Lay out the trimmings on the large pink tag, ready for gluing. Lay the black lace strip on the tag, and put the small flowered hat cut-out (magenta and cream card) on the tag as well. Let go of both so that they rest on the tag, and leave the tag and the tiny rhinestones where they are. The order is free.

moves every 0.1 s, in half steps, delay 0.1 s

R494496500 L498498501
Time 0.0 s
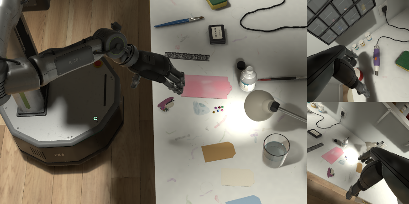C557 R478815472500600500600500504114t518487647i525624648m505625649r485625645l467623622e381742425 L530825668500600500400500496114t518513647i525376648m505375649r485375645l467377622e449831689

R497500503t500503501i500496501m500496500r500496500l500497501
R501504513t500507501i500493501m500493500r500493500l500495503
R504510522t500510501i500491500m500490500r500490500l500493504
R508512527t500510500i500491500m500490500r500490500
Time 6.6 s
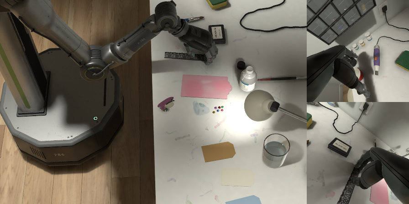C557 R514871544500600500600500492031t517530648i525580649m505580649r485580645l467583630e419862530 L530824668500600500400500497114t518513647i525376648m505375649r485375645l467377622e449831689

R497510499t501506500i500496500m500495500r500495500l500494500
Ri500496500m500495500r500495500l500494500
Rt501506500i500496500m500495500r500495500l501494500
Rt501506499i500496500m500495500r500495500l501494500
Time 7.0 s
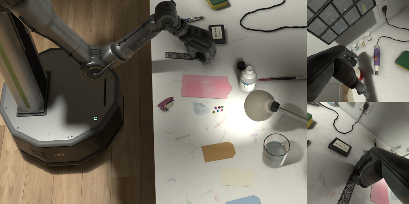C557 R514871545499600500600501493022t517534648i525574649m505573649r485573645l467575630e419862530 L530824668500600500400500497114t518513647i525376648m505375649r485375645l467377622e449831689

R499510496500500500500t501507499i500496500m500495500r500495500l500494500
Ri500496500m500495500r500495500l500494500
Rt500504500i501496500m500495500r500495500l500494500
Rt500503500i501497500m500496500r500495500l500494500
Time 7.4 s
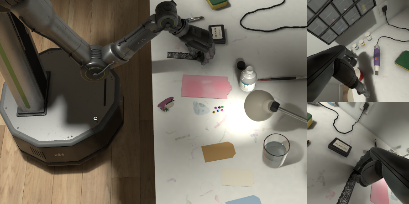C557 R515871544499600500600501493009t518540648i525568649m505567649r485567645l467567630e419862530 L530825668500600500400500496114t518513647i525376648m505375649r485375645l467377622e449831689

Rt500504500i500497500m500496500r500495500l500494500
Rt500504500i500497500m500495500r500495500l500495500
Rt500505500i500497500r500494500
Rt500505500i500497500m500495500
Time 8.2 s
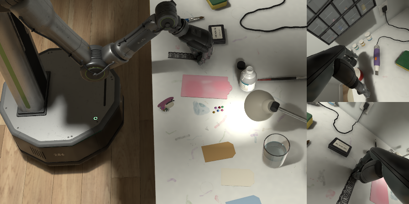C557 R514871544499600500600501493000t518545649i525562650m505558650r485557645l467559630e419862530 L530824668500600500400500497114t518513647i525376648m505375649r485375645l467377622e449831689

Rt502523491i498487495m501494497
Rt504535485i498481492m501491495
Rt504538483i498480492m501490495
hold
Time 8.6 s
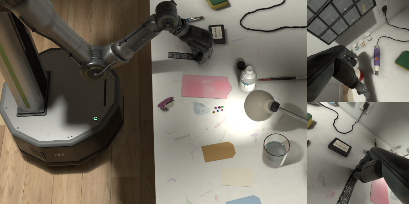C557 R514871544499600500600501493000t517546649i522560649m505557649r485557645l467559630e419862530 L530825668500600500400500497114t518513647i525376648m505375649r485375645l467377622e449831689

hold
R497500499
hold
hold
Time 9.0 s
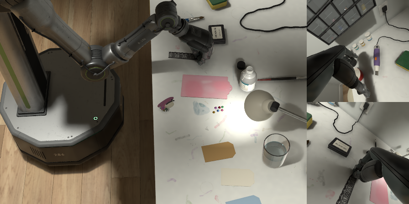C557 R514871544499600500600501493000t518547649i527560650m505558650r485557645l467559630e419862530 L530824668500600500400500497114t518513647i525376648m505375649r485375645l467377622e449831689

hold
hold
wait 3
R496484500
R491468499
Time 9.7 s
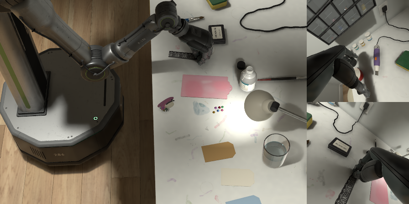C557 R514871544499600500600501493000t518547649i527560650m505558650r485557645l467559630e419862530 L530824668500600500400500497114t518513647i525376648m505375649r485375645l467377622e449831689

R487448501
R481436501
R474428500499498498500
R465422499500498496500
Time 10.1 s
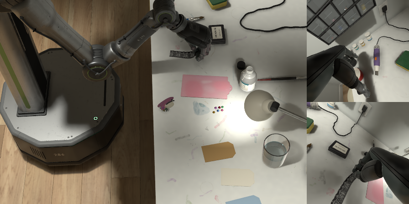C557 R512864544499600500600501492000t518547649i527560650m505558650r485557645l467559630e421861530 L530825668500600500400500497114t518513647i525376648m505375649r485375645l467377622e449831689

R454416499500498496500
R448414495500498494500
R454420471500496494500
R467430444499496492500
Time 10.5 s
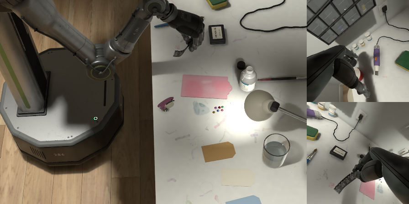C557 R504847544503600500600497494000t518547649i527560650m505558650r485557645l467559630e425859527 L530824668500600500400500497114t518513647i525376648m505375649r485375645l467377622e449831689

R479444420499496492500
R488458410501498491500
R493474412501498493500
R493486419500498494500
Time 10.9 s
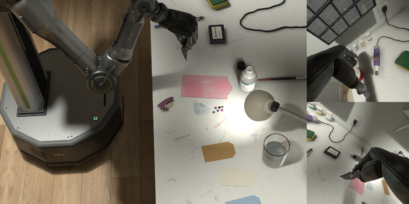C557 R501838530509600500599491496000t518547649i527560650m505558650r485557645l467559630e427854502 L531825668500600500400500497114t518513647i525376648m505375649r485375645l467377622e449831689

R494496431500498494500
R494500442
R494502453500498496500
R494502464
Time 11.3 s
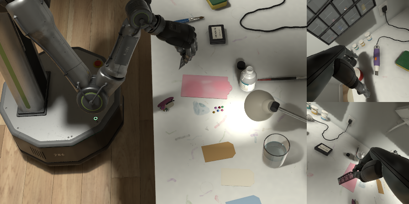C557 R501838518512599499599488497000t518547649i527560650m505558650r485557645l467559630e421849484 L530824668500600500400500497114t518513647i525376648m505375649r485375645l467377622e449831689

R496500478
hold
hold
hold
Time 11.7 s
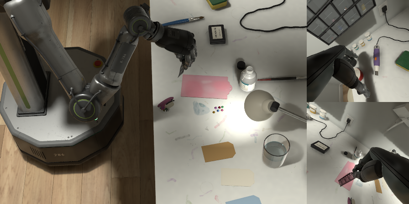C557 R500838515513599500599487498000t518547649i527560650m505558650r485557645l467559630e419848479 L530824668500600500400500497114t518513647i525376648m505375649r485375645l467377622e449831689

R498498501
hold
hold
hold
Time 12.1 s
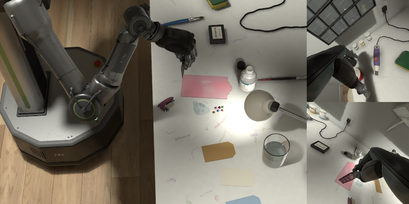C557 R500838515513599500599487498000t518547649i527560650m505558650r485557645l467559630e419848479 L531824668500600500400500497114t518513647i525376648m505375649r485375645l467377622e449831689

hold
hold
hold
R498498501
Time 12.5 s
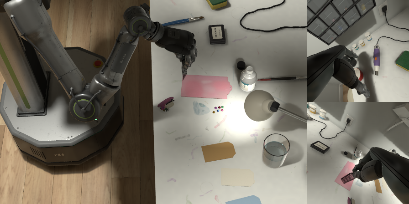C557 R500838515513599500599487498000t518547649i527560650m505558650r485557645l467559630e419848479 L531824668500600500400500497114t518513647i525376648m505375649r485375645l467377622e449831689

hold
hold
hold
hold
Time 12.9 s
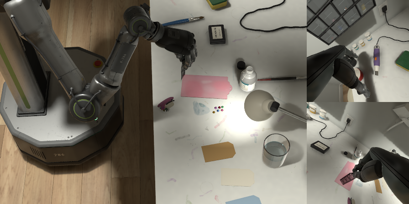C557 R500838515513599500599487498000t518547649i527560650m505558650r485557645l467559630e419848479 L530824668500600500400500497114t518513647i525376648m505375649r485375645l467377622e449831689

hold
hold
hold
hold
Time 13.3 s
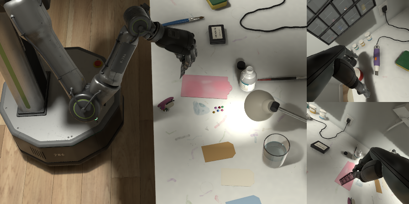C557 R500838515513599500599487498000t518547649i527560650m505558650r485557645l467559630e419848479 L530824668500600500400500497114t518513647i525376648m505375649r485375645l467377622e449831689

hold
hold
hold
R503514501501500502500
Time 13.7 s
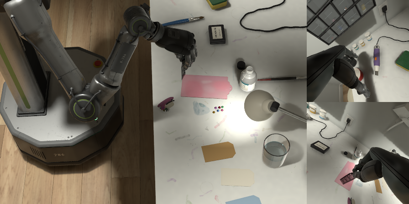C557 R500838515513599500599487498000t518547649i527560650m505558650r485557645l467559630e419848479 L530824668500600500400500497114t518513647i525376648m505375649r485375645l467377622e449831689

R510528503500500506500
R522538502500500511500
R535538501501500513500
R547540499501500513500
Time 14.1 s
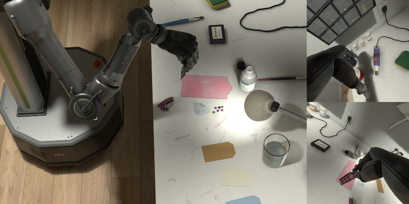C557 R503843515509600500600491498000t518547649i527560650m505558650r485557645l467559630e420849483 L530824668500600500400500496114t518513647i525376648m505375649r485375645l467377622e449831689

R554544500500500511500
R558548500499502509500
R560548500
R562548499499500503500
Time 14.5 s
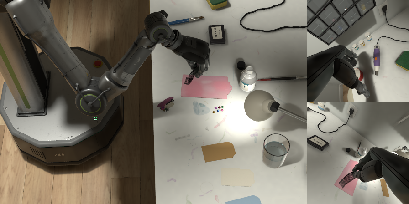C557 R513852515501600500600499497000t518547649i527560650m505558650r485557645l467559630e425850489 L531824668500600500400500497114t518513647i525376648m505375649r485375645l467377622e449831689

R559548498
R558544499
R553540498
R543538500
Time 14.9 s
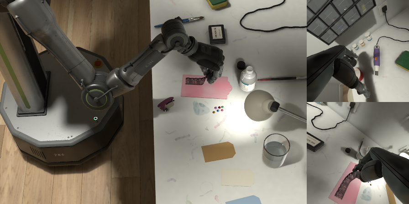C557 R524860514500600500600500498000t518547649i527560650m505558650r485557645l467559630e428850493 L531824668500600500400500497114t518513647i525376648m505375649r485375645l467377622e449831689

R532538500
R513534499
R496530500
R486524501
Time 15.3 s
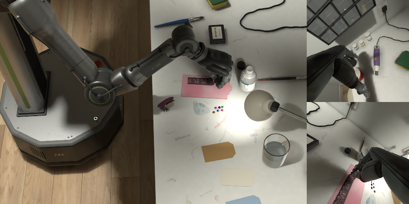C557 R529867514500600500600500498000t518547649i527560650m505558650r485557645l467559630e428851496 L531825668500600500400500497114t518513647i525376648m505375649r485375645l467377622e449831689

R486518501500502496500
R490510502
hold
R497502499500500500500
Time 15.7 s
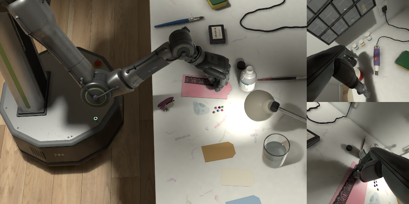C557 R527870514502600500600498497000t518547649i527560650m505558650r485557645l467559630e425853496 L530824668500600500400500497114t518513647i525376648m505375649r485375645l467377622e449831689

hold
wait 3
R500502500t503531486i496485493m500494495r500503500l500503500
R502502499t501512494i498502499m500506498r499512501l499510501
R506502500t500491499i499513500m500513501r500517501l499518500
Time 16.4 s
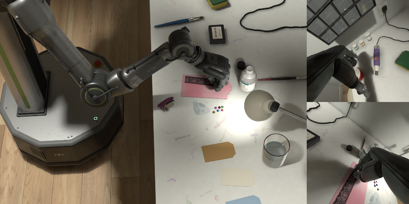C557 R527870514502600500600498497000t518548648i527561650m505559649r485559645l467561630e425853496 L530824668500600500400500497114t518513647i525376648m505375649r485375645l467377622e449831689

R508502499t500484500i499511499m500517501r500517500l500517500
R508500499t501480501i499517500m500516500r501511499l501510499
R506500500t500488501i499513500m500513500l501505499
R506500500t500492501i500505500m500508500
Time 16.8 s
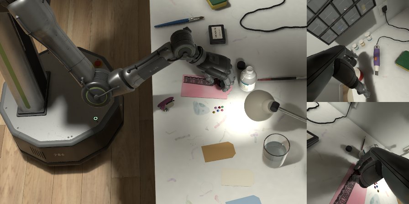C557 R529870514502600500600498497028t518533647i525580649m505579649r485578645l467580630e426852496 L531824668500600500400500497114t518513647i525376648m505375649r485375645l467377622e449831689

R506500500t500495501i500499500m500501500
Rm500497500l500501500
hold
Rt500500501
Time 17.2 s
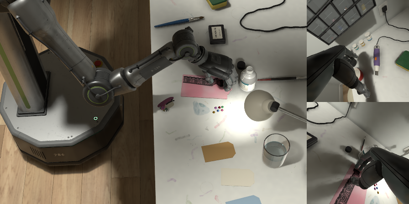C557 R530870514502600500600498497032t518529648i525579649m505579649r486579645l467582630e427852497 L530824668500600500400500497114t518513647i525376648m505375649r485375645l467377622e449831689

Rt500501500
hold
R498498501t500502500
R498488501
R498472501t500503500
R488452498
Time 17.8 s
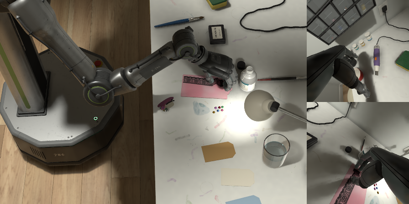C557 R530869514501600500600499497029t518532648i525579649m505579649r486579645l467582630e428851496 L531825668500600500400500497114t518513647i525376648m505375649r485375645l467377622e449831689

R471436498
R455434501
R447438502
R456456503
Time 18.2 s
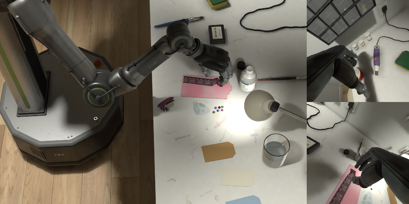C557 R524858514502600500600498497028t518533648i525579649m505579649r486579645l467582630e428850492 L530824668500600500400500497114t518513647i525376648m505375649r485375645l467377622e449831689

R472476500
hold
hold
hold
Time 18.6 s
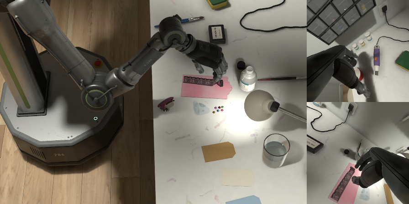C557 R521855514502600500600498497028t518533648i525579649m505579649r486579645l467582630e427849491 L531824668500600500400500496114t518513647i525376648m505375649r485375645l467377622e449831689

hold
R498498501t500498500i500503501m500499499
Rt500488502i499515503m500489493r500493497l501498500
Rt500472502i496530502m501475470r501475479l505482493
Rt500464499i494536498m502476452r502470458l507469475
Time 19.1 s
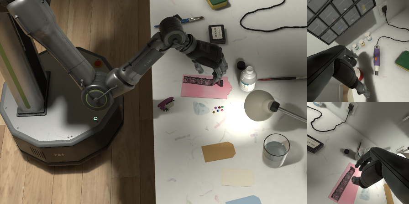C557 R521855514502600500600498497033t518529649i525585651m505575646r486577644l467581630e427849491 L530824668500600500400500497114t518513647i525376648m505375649r485375645l467377622e449831689

Rt500468496i494528495m501490457r503480444l507470454
Rt500481497i497514497m501498477r501495460l502484455
Rm501498491r500501481l501499474
Rm501499494l500501489
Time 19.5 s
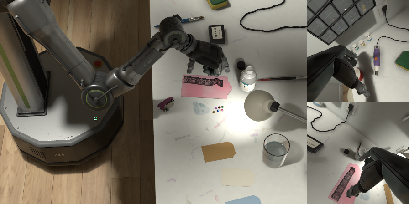C557 R521855514502600500600498497082t518488647i518624648m507552594r488547582l475545578e427849491 L530824668500600500400500497114t518513647i525376648m505375649r485375645l467377622e449831689

Rt500503501i500499500r500500498l501501495
R491498495500494500500t500509501i500497501
R480500487500484500500t500511501i500495501
R464500475500474500500t500511500i500494500
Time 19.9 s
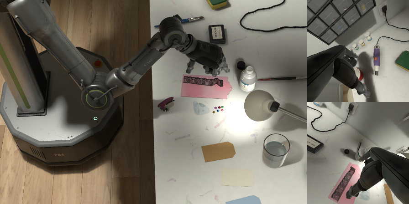C557 R520855514502600500600498499074t518494648i518619649m508552589r488548579l475546571e426849489 L531825668500600500400500497114t518513647i525376648m505375649r485375645l467377622e449831689

R454500466500468500500t500510500i500491500
R448500461502462499500t500510500i500491499
R444502458502458499500t500509499i499490500
R444502456502456499500t500510493i499490497
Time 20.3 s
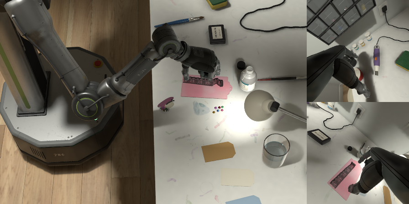C557 R512856508502600500598498519054t518507648i518607649m508552589r488548579l475546571e417845473 L530824668500600500400500497114t518513647i525376648m505375649r485375645l467377622e449831689

R444502456502458499500t500511485i500490491
R443502458502458499500t501509484i501490486
R443504458502458499500t501506488i502491484
R443510458502456499500t501506494i501492490
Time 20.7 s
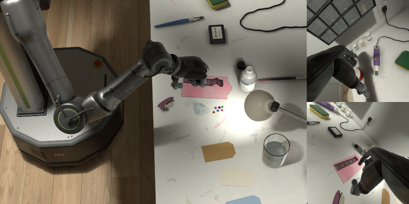C557 R502857500502600501590498544033t519521632i519592637m508552589r488548579l475546571e406837458 L530824668500600500400500497114t518513647i525376648m505375649r485375645l467377622e449831689

R442518456502456499500t501507497i501491495
R442526456502456499500t501508499i501491499
R444530456503458501500t501508500i501495500
R447530459503460501500i500496500
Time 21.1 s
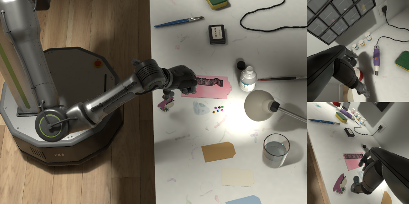C557 R492861493502600502574497567019t520529628i520580629m508552589r488548579l475546571e396830447 L530824668500600500400500497114t518513647i525376648m505375649r485375645l467377622e449831689

R451530464502464499500t500497499i501495499m500500499r500500499l500500499
R458526471500468500500t500504497i502488496m500500497r500501497l500500497
R465520477500474500500t500499500i500501500m500501500r500501500l500500499
R476512484500482500500t500502501i499504502m500500501r500500501l500500501
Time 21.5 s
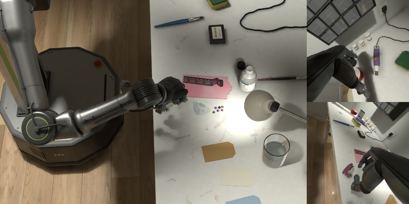C557 R484866486502600503558496581010t520533627i522572627m508552586r488548577l475547569e390827443 L530824668500600500400500497114t518513647i525376648m505375649r485375645l467377622e449831689

Ri499506502
R495500498
hold
hold
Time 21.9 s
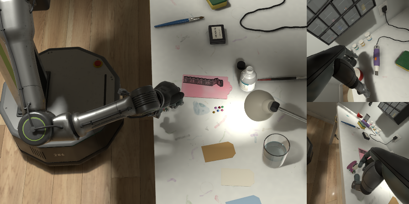C557 R482868484502600503553496585013t520534628i521578630m508552588r488548578l474547571e389826443 L530824668500600500400500497114t518513647i525376648m505375649r485375645l467377622e449831689

hold
hold
hold
R497496503
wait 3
R498516512
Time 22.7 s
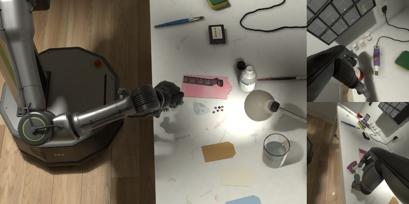C557 R482867485502600503553496585013t520534628i521578630m508552588r488548578l474547571e389826443 L530824668500600500400500497114t518513647i525376648m505375649r485375645l467377622e449831689

R499532520499500503500
R499542520
R501538513
R499524507
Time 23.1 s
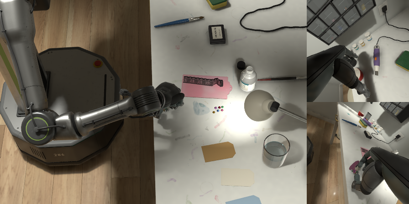C557 R482873487501600503553497585013t520534628i521578630m508552588r488548578l474547571e390831446 L531824668500600500400500496114t518513647i525376648m505375649r485375645l467377622e449831689

hold
hold
hold
R498498501
R498502501
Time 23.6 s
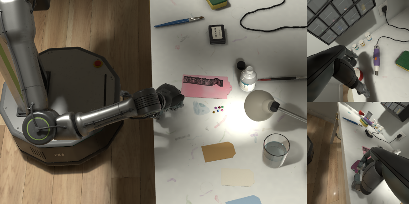C557 R482876488501600503553497585013t520534628i521578630m508552588r488548578l474547571e389833448 L530824668500600500400500497114t518513647i525376648m505375649r485375645l467377622e449831689

R498504501
R499508503
R498498501
R498496501
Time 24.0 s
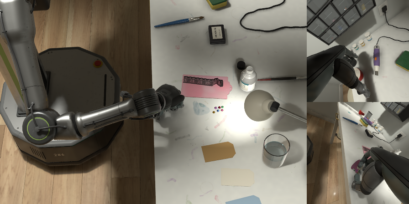C557 R482876488501600503553497585013t520534628i521578629m508552588r488548578l474547571e389834449 L530824668500600500400500497114t518513647i525376648m505375649r485375645l467377622e449831689

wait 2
Ri499500501
hold
Rt500501500
Rt500504500i500496500
Rt500505500i500495500
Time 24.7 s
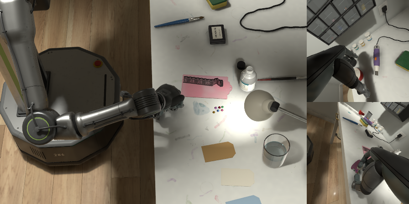C557 R482876488501600503553497585012t520534628i521578630m508551588r488548578l474547571e389834449 L530824668500600500400500497114t518513647i525376648m505375649r485375645l467377622e449831689

Ri500495500
Ri500495500
Ri500495500
Rt500502500i500495500
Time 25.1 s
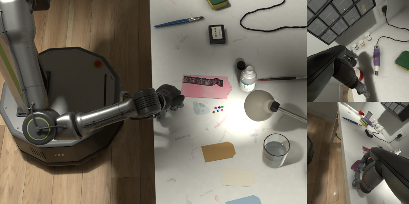C557 R482876488501600503553497585005t520539628i521571630m508551588r488548578l474547571e389834449 L530824668500600500400500497114t518513647i525376648m505375649r485375645l467377622e449831689

Rt500503500i500495500
Rt500500499i500499499
Rt501502498i501497498m500500498r500500498l501500498
Rt501502498m500500496r500500496l501500497
